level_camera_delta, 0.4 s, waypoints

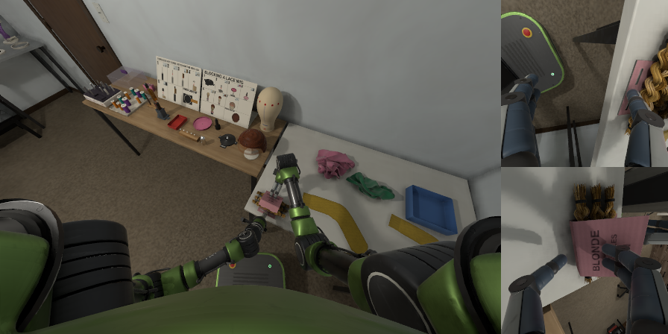R 133 825 367, -22 89 -41, -41 -46 -79, 51, tips 0 -35 146, 12 33 147, -12 33 146. L 48 884 203, 11 97 21, 45 -24 86, 126, tips 0 74 146, 12 -74 146, -12 -74 147. Base. Camera 1644, 0 84 54, 100 0 0

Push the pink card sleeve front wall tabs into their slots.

R493509487506500497501t500500500i500502500m500500500 L488481481487499508500t500500500i500500500m500500500 B500500500
